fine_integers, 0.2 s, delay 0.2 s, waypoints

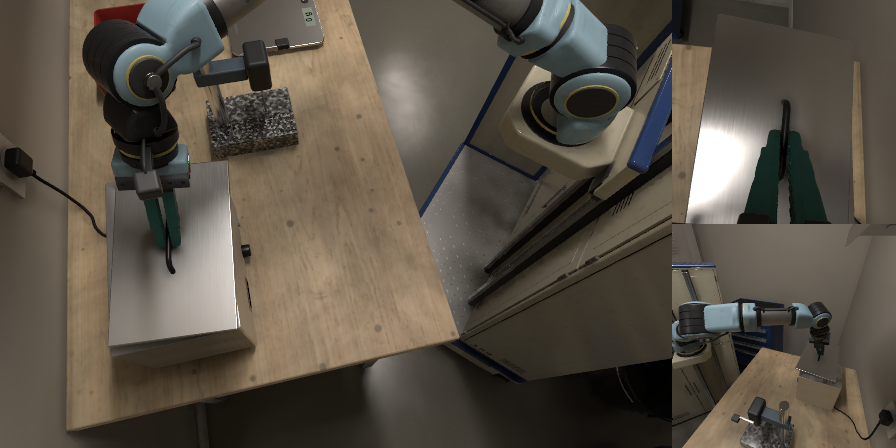R 739 -526 229, 39 15 -91, 65 -75 15, 7. Camera 812 -225 800, -35 -19 -92, -53 85 3
73901,-52637,22855,-28588,-11129,-6703,708

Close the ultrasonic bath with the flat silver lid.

74413,-54188,21772,-28172,-12064,-6687,37
